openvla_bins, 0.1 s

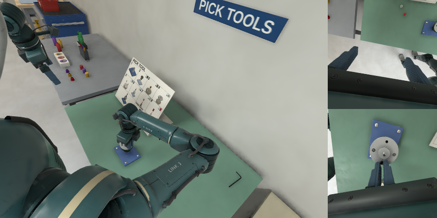R -157 168 744, -11 73 67, 43 -58 70, 7. L -435 -147 628, -2 51 86, 54 73 -42, 110. Base. Camera 747, 11 -73 -68

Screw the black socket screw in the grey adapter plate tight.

127 129 127 123 161 159 0 128 128 128 128 128 128 255 128 128 128
